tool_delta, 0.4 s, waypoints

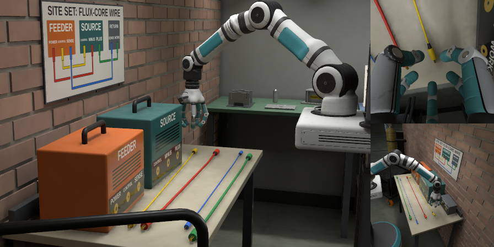R 31 425 2136, 0 100 0, -9 0 100, 52, tips 0 -34 147, 32 -10 147, 20 28 147, -20 28 147, -32 -11 147. Base. Camera 1359, 0 20 98, 100 -1 0

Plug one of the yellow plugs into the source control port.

R496498559500500500501t500500499i500500500m500500500r500500500l500500500
